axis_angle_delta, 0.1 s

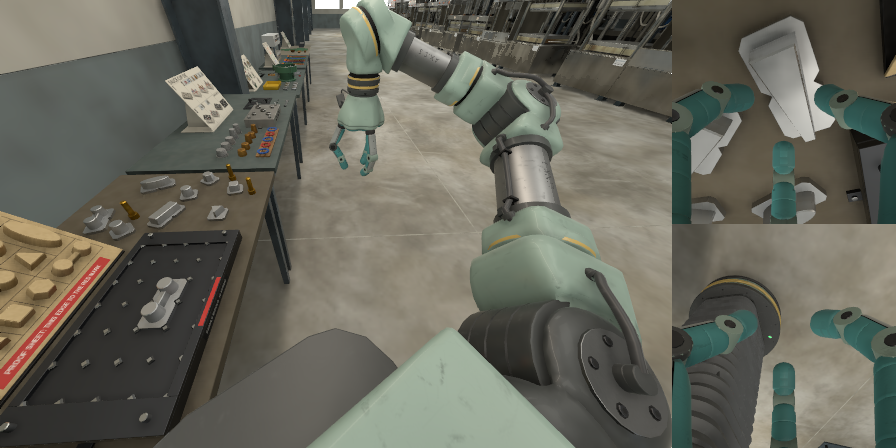R 470 -353 231, 0 0 -100, -60 -80 0, 43, tips 0 -30 147, 26 15 147, -26 15 147. L 400 503 38, 0 0 -100, 94 -33 0, 49, tips 0 32 146, 28 -16 147, -28 -16 146. Base. Camera 94 -44 493, 61 -40 -69, -55 -84 0

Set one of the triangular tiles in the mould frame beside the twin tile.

right position: 0.0 0.0 0.0; rotation: 0.98 -0.12 0.16 0.1; gripper: 4.3; thumb: 0.0 0.0 0.0; index: 0.0 0.0 0.1; middle: 0.0 0.0 0.1
left position: 0.0 0.0 -0.4; rotation: 0.59 -0.71 -0.38 0.3; gripper: 4.9; thumb: 0.0 0.0 0.0; index: 0.0 0.0 0.0; middle: 0.0 0.0 0.0
base: 0.0 0.0 0.0
